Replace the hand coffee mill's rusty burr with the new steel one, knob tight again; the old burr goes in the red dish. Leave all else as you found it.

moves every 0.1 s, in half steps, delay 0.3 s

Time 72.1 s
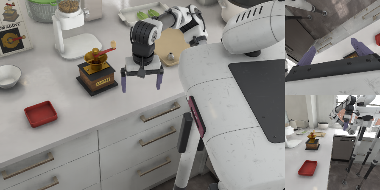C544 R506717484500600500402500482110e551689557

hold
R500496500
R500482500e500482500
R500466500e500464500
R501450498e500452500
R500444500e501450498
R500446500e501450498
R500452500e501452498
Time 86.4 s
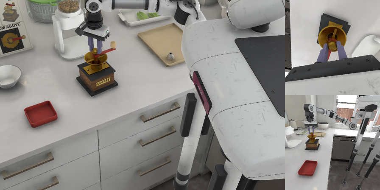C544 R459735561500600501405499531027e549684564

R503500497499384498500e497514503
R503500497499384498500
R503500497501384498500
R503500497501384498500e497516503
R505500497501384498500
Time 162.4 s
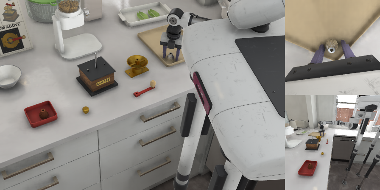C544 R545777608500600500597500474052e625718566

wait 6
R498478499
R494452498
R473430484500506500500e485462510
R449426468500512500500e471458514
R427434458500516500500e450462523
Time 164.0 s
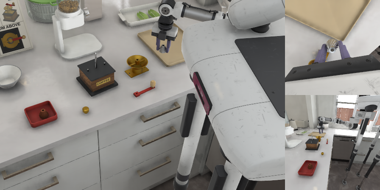C544 R531759600500600500593500464037e616709570

R406458450500520500500e417474513
R406458450500522500500e414470508
R407456448499522502500e412468503
R407456446499522502500e415468498
R407460446500520500500e406472493
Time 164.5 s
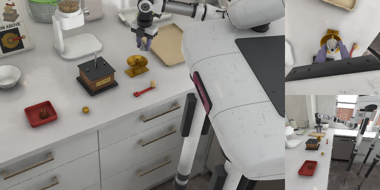C544 R505747586501600501584500445037e591700575

R404462449500520500500e403472488
R404464451500522500500e405476483
R405466454499522502500e407476477
R408474452499520502500e408482473
R413480456500520500500e413488470
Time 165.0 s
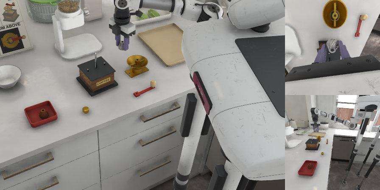C544 R484738573501600500573499432037e572694573

R432496463500516500500e430496475
R455508474502510501500e459502484
R481510488e483502493
R493504496
hold
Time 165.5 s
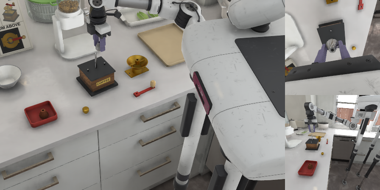C544 R461732562501600500560499420037e550690566

hold
hold
R500502500
R498506499
R498510499
R498510499
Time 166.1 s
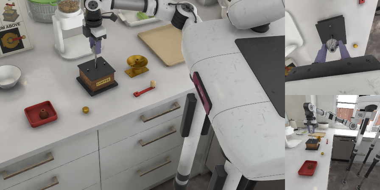C544 R459733560500600500559500419037e547690565

R501510498
R501510498
R501510498
R500510500
R500510500
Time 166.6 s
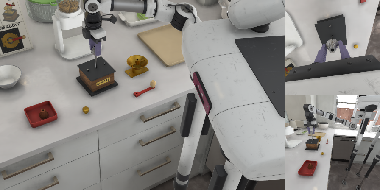C544 R458736560500600500559500419037e547692566

R500510500
R501510498
R500510500
R500510500
R500510500
